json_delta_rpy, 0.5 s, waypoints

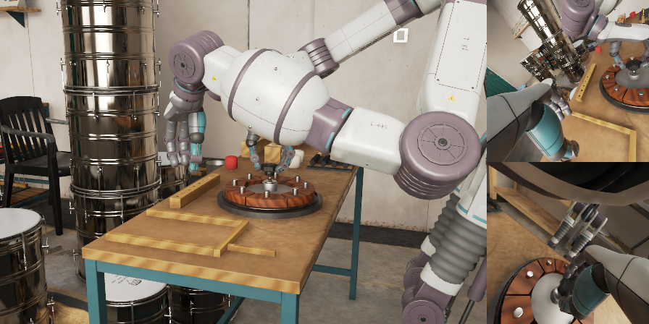R 474 100 104, -1 0 -100, -99 -14 1, 36, tips 22 31 153, 34 88 154, 9 88 154. L 571 386 165, 0 0 -100, -76 64 0, 57, tips 21 -19 153, 34 -96 155, 9 -97 155. Camera 103 1283 390, 34 -91 -22, -94 -35 1

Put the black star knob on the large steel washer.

{"right": {"position": {"x": -0.8, "y": -1.4, "z": -4.1}, "rotation": {"roll": 0.1, "pitch": -0.1, "yaw": -0.1}, "grip": 0.18, "thumb": {"thumb_x": 3.1, "thumb_y": 31.1, "thumb_z": -10.2}, "index": {"index_x": -2.4, "index_y": -17.0, "index_z": -4.2}, "middle": {"middle_x": -0.2, "middle_y": -15.1, "middle_z": -5.0}}, "left": {"position": {"x": 0.0, "y": 0.1, "z": 0.0}, "thumb": {"thumb_x": -0.1, "thumb_y": 0.7, "thumb_z": 0.0}, "index": {"index_x": 0.0, "index_y": 0.1, "index_z": 0.0}, "middle": {"middle_x": 0.0, "middle_y": -0.1, "middle_z": 0.0}}}
